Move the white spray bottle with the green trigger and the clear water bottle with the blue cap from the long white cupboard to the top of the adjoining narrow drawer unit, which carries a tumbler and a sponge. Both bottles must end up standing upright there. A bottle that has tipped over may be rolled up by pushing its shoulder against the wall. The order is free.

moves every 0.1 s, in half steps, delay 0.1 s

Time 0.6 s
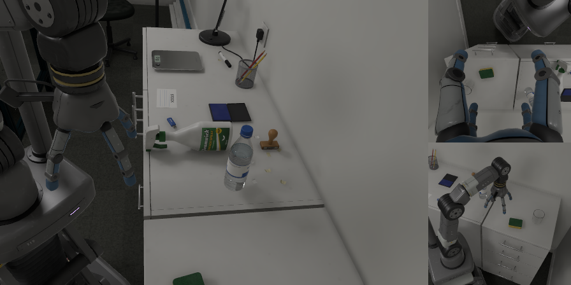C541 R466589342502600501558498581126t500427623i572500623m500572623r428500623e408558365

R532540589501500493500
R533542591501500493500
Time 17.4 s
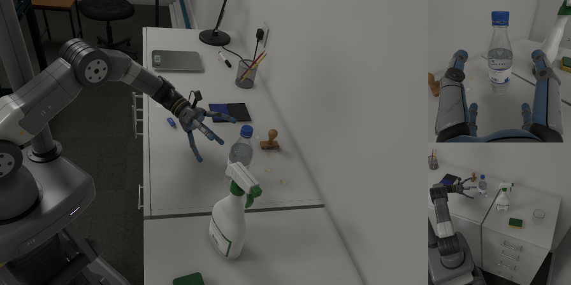C541 R519649422576526440442568456126t500428623i573500623m500573623r427500623e438594415

R548514456
R546514457
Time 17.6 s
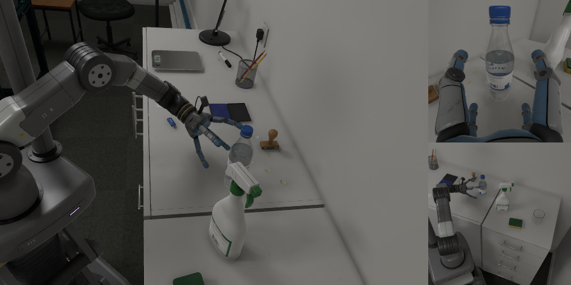C541 R525650418576526440442568456126t500428623i573500623m500573623r427500623e441595413

R541510464
R531508468
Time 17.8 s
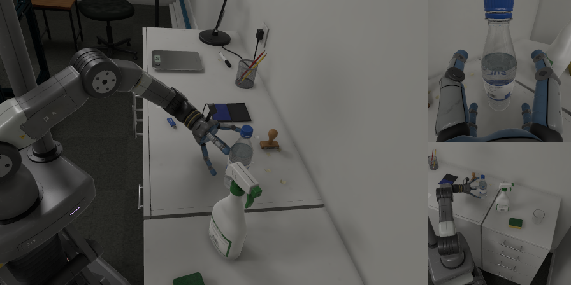C541 R530652413576526440442568456126t500428623i573500623m500573623r427500623e444597411

R522504477
R515504484
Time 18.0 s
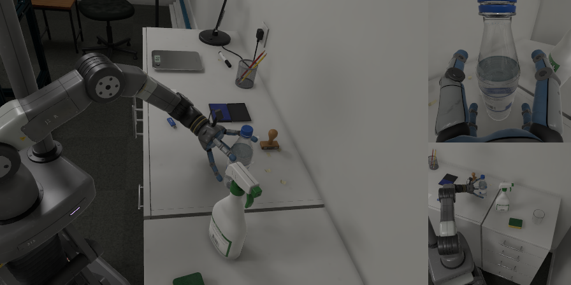C541 R534653409576526440442568456126t500428623i573500623m500573623r427500623e447599409

hold
hold
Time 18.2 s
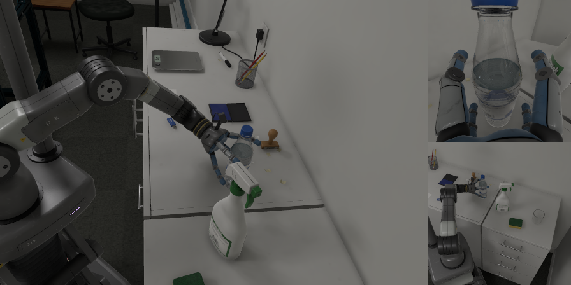C541 R536654408576526440442568456126t500428623i573500623m500573623r427500623e448600408

R497496499
hold
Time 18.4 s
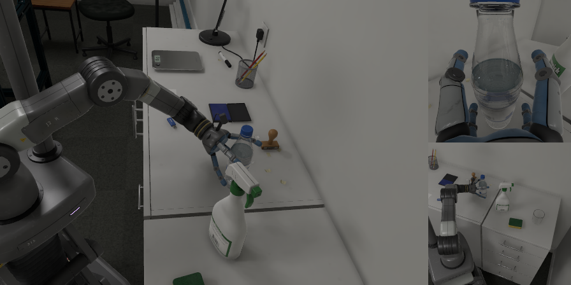C541 R536654408576526440442568456126t500428623i573500623m500573623r427500623e448600408

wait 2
Rt500510500i488500500m500488500r512500500
Rt500512500
Rt500511500i489500500m500489500r511500500
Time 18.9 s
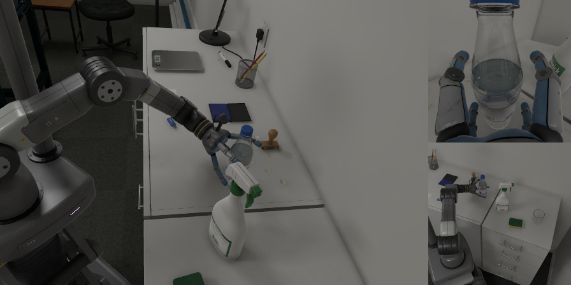C541 R536654407576526440442568456121t500433624i567500624m500567624r433500624e448600408

Rt500508499i490500499m500490499r509500499
Rt500506500i489500500m500490500r510500500
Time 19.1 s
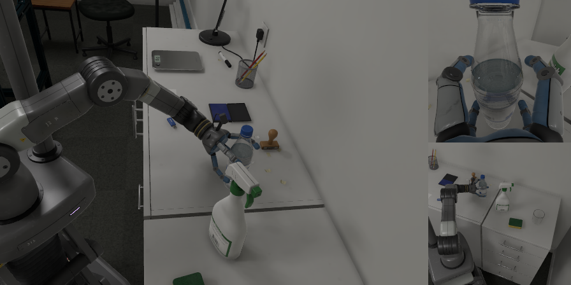C541 R536654407576526440442568456108t500440623i560500623m500561624r440500624e448600408

Rt500505500i489500500m500489500r510500500
Rt500505500i488500500m500489500r499500500
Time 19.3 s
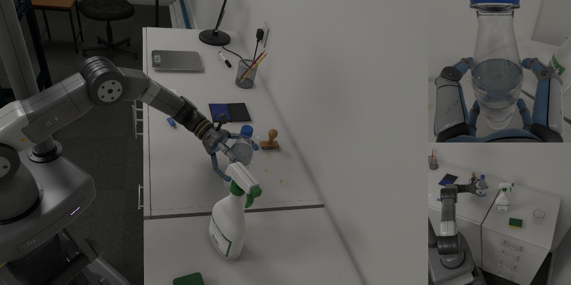C541 R536654408576526441442568456097t500444623i554500623m500554623r444500623e448600408

Rt500507500i488500500m500489500r497500500
Rt500508500i488500500m500501500
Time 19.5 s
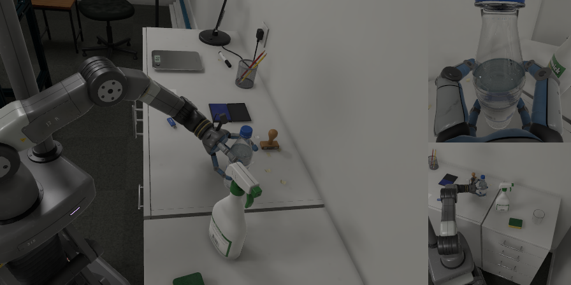C541 R536654408576526440442568456089t500446623i547500623m500549623r444500623e448600408

Rt500508500i488500500
Rt500495500i488500500
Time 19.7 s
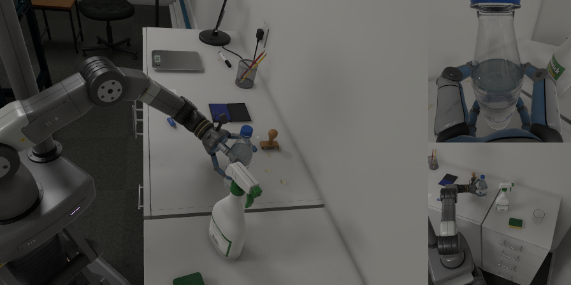C541 R536654407576526440442568456086t500450623i541500623m500549624r442500623e448600408

Rt500504500i491500498m500488499r511500501
Rt500519498i473500491m500468494r532500498
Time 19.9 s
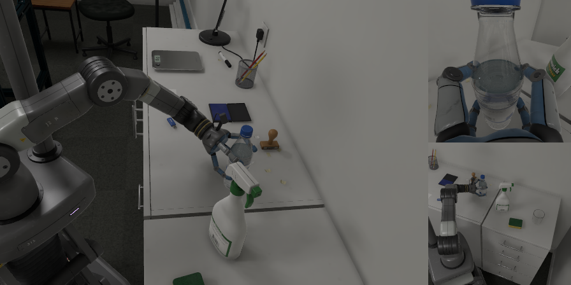C541 R536654407576526440442568456089t500448623i539500624m500551624r442500623e448600408

Rt500535492i460500480m500453483r549500489
Rt500536491i457500477m500454481r550500486
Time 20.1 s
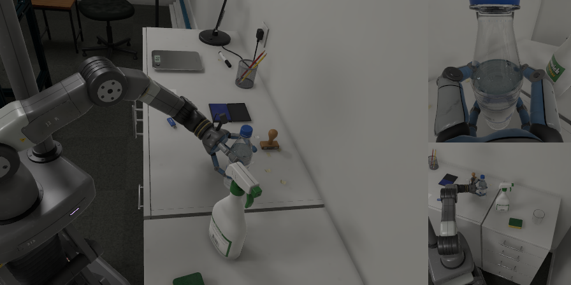C541 R536654407576526440442568456079t500451623i537500623m500544623r447500624e448600408

Rt500532491
Rt500528493i462500480r547500485
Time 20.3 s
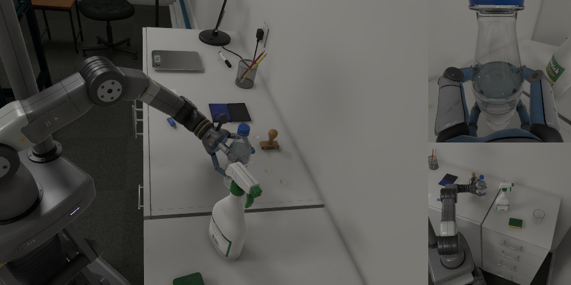C541 R536654407576526441442568456071t500457622i533500622m500541622r450500624e448600408

hold
Rt500526493
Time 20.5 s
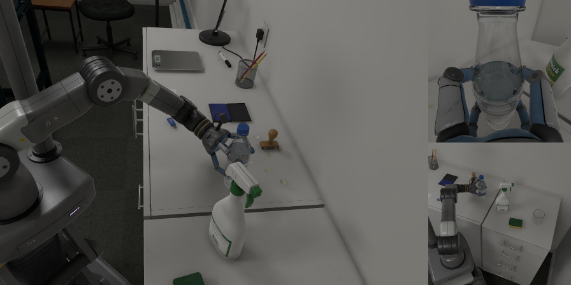C541 R536654407576526441442568456070t500458622i532500622m500541622r451500624e448600408

R497488499
R497466499
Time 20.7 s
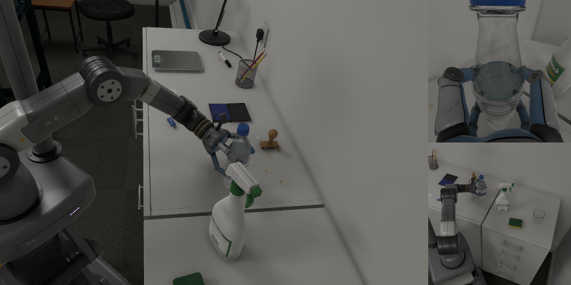C541 R536654407576527441442568456070t500458621i532500622m500541622r451500624e448600408

R499446498
R497442499t500522495i465500481m500457481
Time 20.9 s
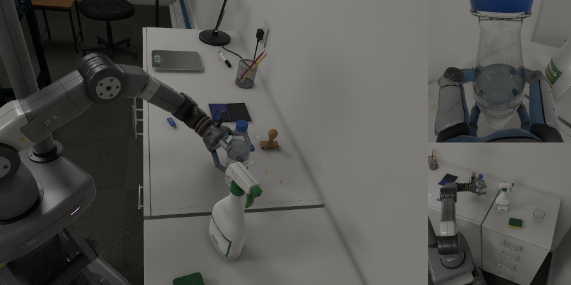C541 R536650408576526441442568456067t500461621i531500621m500541622r451500624e447598408

R497456499
R497476499
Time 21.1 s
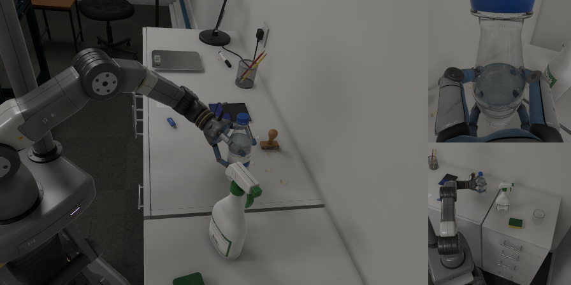C541 R536644407576526441442568456067t500461621i530500621m500541622r451500624e446595407

hold
hold
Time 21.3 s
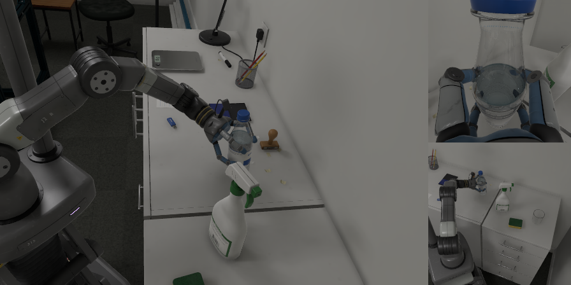C541 R537643407576526441442568456066t500461621i530500621m500541622r451500624e446593406

hold
R507496477501502502500
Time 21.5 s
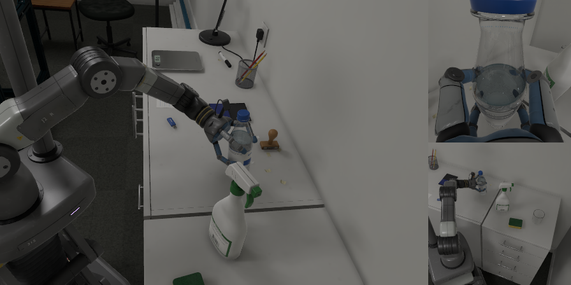C541 R537643407576526441442568456066t500461621i530500621m500541622r451500624e446593406

R522494452501504502500t500521496i466501481m499457481r547501484
R534494430502508504500i466501481m499457481r547501484
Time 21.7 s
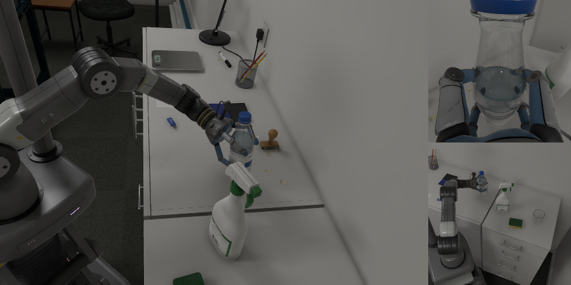C541 R538643404575527440441568457066t500461621i530500621m500541622r451500624e446593406

R541494417503508505500i466501481m499457481r546501484
R545494411503508505500i466501481m499457481r546502484
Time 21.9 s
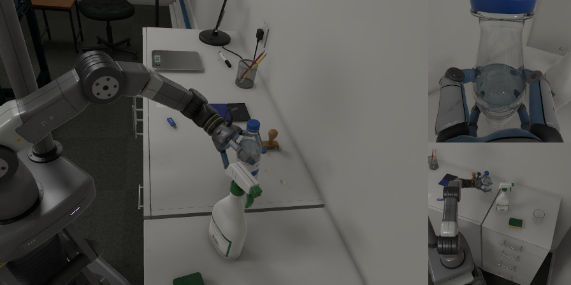C541 R543643396573529437438567459066t500461621i530500621m500541622r451500624e448594402

R545492407502510504500i466502481m499457481r546502484
R546492408502510504500i466502481m498457481r546502484
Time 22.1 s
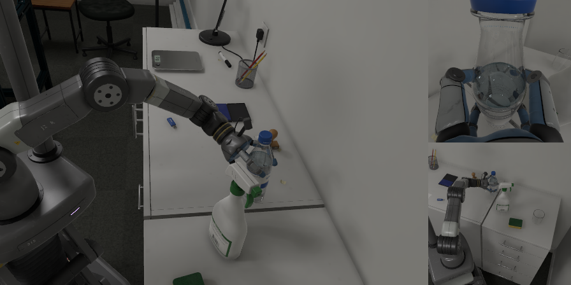C541 R548643386570531435436566462066t500461621i530500621m500541622r451500624e452595398

R543496412503508505500i466502481m498457481r546502484
R535512427502506504500i466502481m498457481r546502484
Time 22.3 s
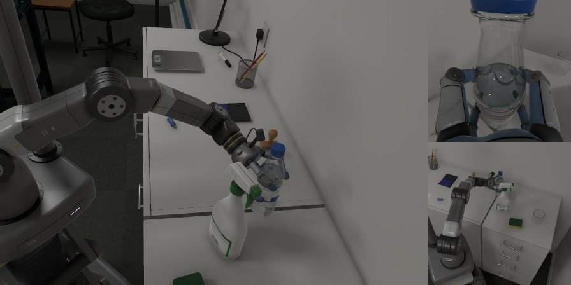C541 R554643376567532433433565465066t500462621i530500621m500541622r451500624e455598393

R523528445501506502500i466502481m498457481r546503484
R512538473i466502481m498457481r546503484
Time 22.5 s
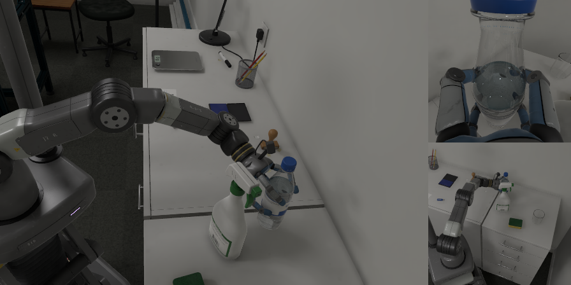C541 R557645368565534431431565467066t500462621i530500621m500541622r451500624e458602389

R501540493i466503481m498457480r546503484
R496528500i466503481m498457480r546503484
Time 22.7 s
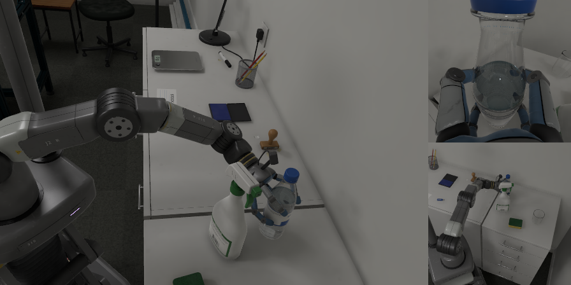C541 R559650366564534431431564468066t500462621i530500621m500541622r451500624e460606388

R496516500i466503481m498457480r546503484
Ri466503481m498457480r546504484
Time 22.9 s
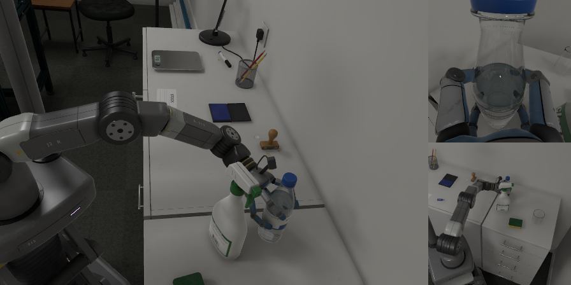C541 R559653366564534431431564467066t500462621i530500621m500541622r451500624e461609388

R496498500i466503482m498457481r546504484
Ri466503482m498457481r546504484
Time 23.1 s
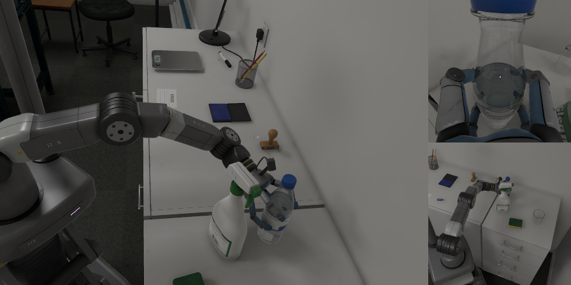C541 R559654366564534431431564467066t500462621i530500621m500541622r451500624e461609388

Ri466503482m498457481r546504484
Rt500520496i466504482m498457481r546504484
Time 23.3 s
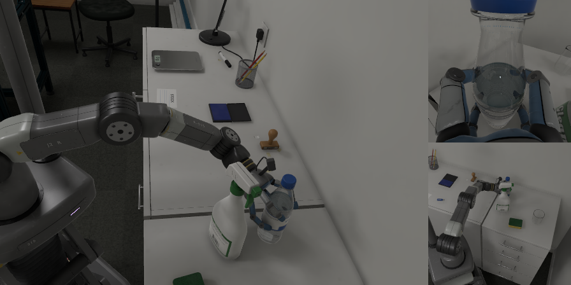C541 R559654366564534431431564467066t500462621i530500621m500541622r451500624e461609388

R496500500i466504482m498456480r546504484
R496504500i466504482m498456480r546504484
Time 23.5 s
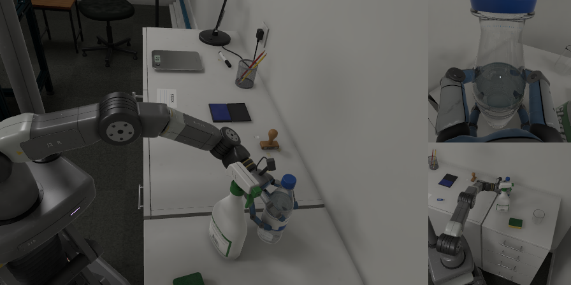C541 R559654366564534431431565467066t500461621i530500621m500541622r451500624e461609388

R496504500501500502500i466504482m497456480r546504484
Ri466504482m497456480r546504483
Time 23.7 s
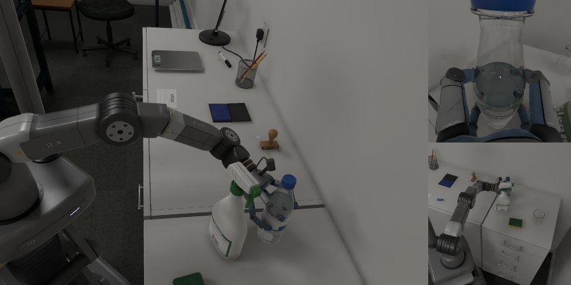C541 R559654366564534431431565467066t500461621i530500621m500541622r451500624e461610388

Ri466504482m497456480r546504483
Ri466504483m497456480r546505484
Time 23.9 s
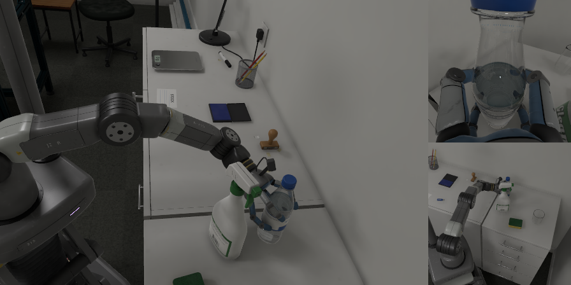C541 R559654366564534431431564468066t500461621i530500621m500541622r451500624e461610388

R496504500t500515497i473502488m498465487r535502491
R496502500t500505499i490501497m499487498r513501499
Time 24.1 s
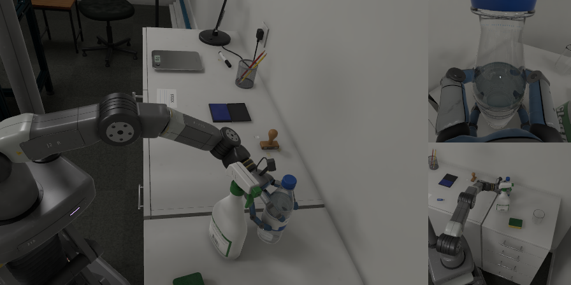C541 R559654366564534431431565468066t500461621i530500622m500541622r451500623e461610388

R496498502t500499500i501500500m500501500r499500500
Rt500497500i503500500m500503500r497500500
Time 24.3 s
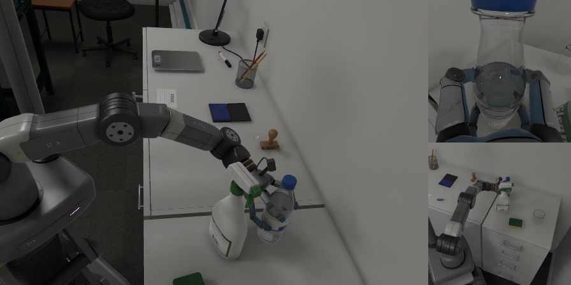C541 R559654366564534431431564468068t500460621i531500622m500542622r450500623e461610388

R496498500t500496500i504500500m500504500r496500500
R496498500t500483501i526500500m500515500r484500500
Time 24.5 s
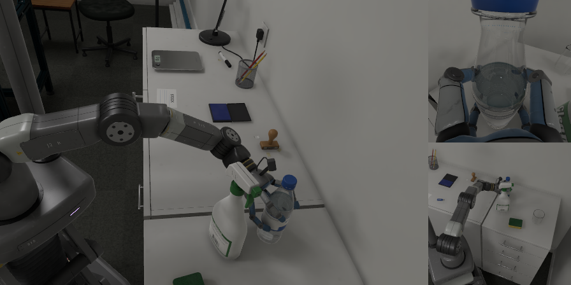C541 R559654366564534431430564468074t500458621i534500622m500545622r448500623e461610388

Rt500468500i543500498m500530499r475500498
Rt500469500i540500498m500532498r476500497
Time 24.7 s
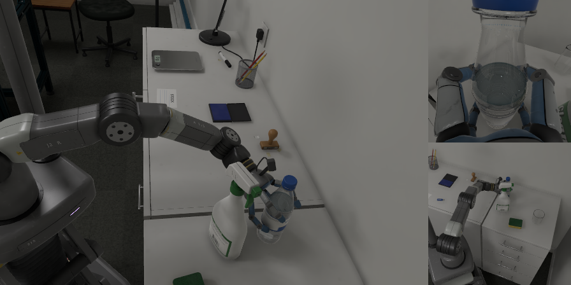C541 R559654366564534431430564468089t500449623i545500623m500552623r440500624e461610388

R496496500t500484500i522500498m500518499r491500499
R496494500t500496500i504500500m500503500r502500501
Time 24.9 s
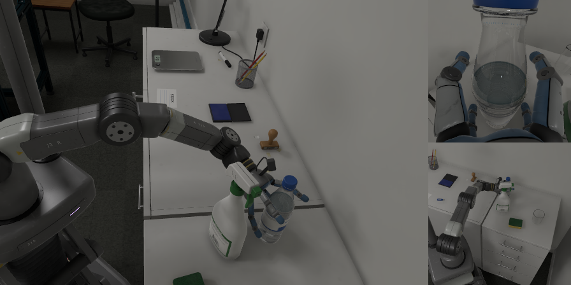C541 R559654366564534431430564468126t500426623i574500622m500575622r422500622e461610388

R495494503t500502501
Rm500497501
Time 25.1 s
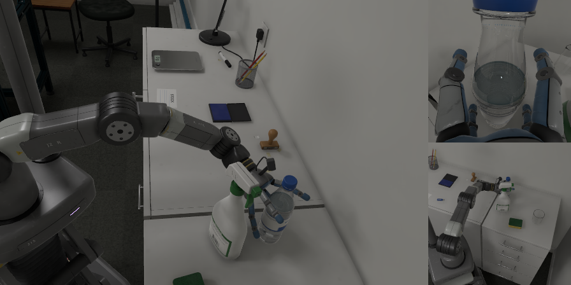C541 R558654366564534431430564467126t500426623i575500622m500575623r426500623e461609388

R490492507
R481486515
